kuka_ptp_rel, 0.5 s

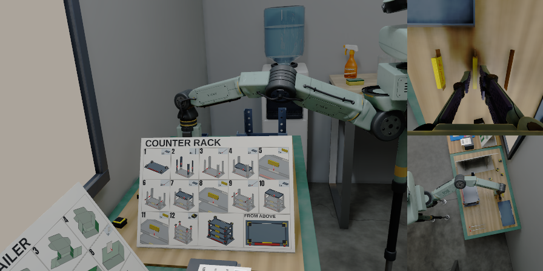R joints -17 119 135 57 40 75 70, 887 -28 51, 0 0 -100, -100 0 0, 19. Torso joints 616. Base. Camera 552 1264 627, 20 -92 -33, -98 -19 -7

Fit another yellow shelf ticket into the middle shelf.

PTP_REL {A1 -0.89, A2 -1.24, A3 -2.26, A4 0.32, A5 2.48, A6 0.06, A7 -1.03}
